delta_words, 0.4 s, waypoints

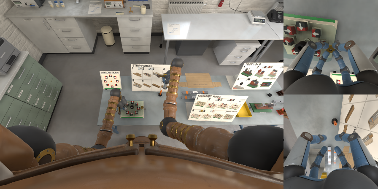R 237 870 528, 0 100 0, 71 0 71, 46, tips 0 -32 179, 32 0 179, 0 33 179, -32 0 179. L -195 1039 388, 0 100 -1, -62 -1 -79, 22, tips 0 21 179, 21 -2 178, -2 -21 178, -20 2 179. Base. Head 0 63. Camera 1106, 0 89 45, 100 0 0

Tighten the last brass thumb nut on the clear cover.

R right 0i500500500m500500499r500500500 L right 0 tipaway 0 open 3t500501500i502501500m500498500r498500500 B500500500
